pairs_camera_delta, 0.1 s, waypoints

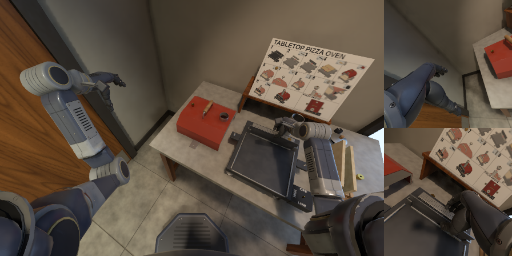R 421 21 736, -11 49 86, 38 -78 49, 34, tips 15 22 124, 20 72 126, 4 71 125, -13 72 122, -28 74 109. L -294 -126 574, 4 42 91, -17 90 -41, 96, tips 15 12 123, 21 -106 124, 4 -106 125, -13 -107 122, -28 -104 102. Base. Head 0 53. Camera 763, 0 -59 -80

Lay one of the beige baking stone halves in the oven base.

R: position x=+45 y=-3 z=-49 rotation rx=-1.8 ry=+7.8 rz=+12.2 grip=-1 thumb thumb_x=+0 thumb_y=+0 thumb_z=+0 index index_x=+0 index_y=+0 index_z=+0 middle middle_x=+0 middle_y=+0 middle_z=+0 ring ring_x=+0 ring_y=+0 ring_z=+0 little little_x=+0 little_y=-1 little_z=+0 | L: position x=+0 y=+0 z=+0 | base forward=+0 left=+0 turn_left=+0.0 | head pan=+0.8 tilt=-0.4
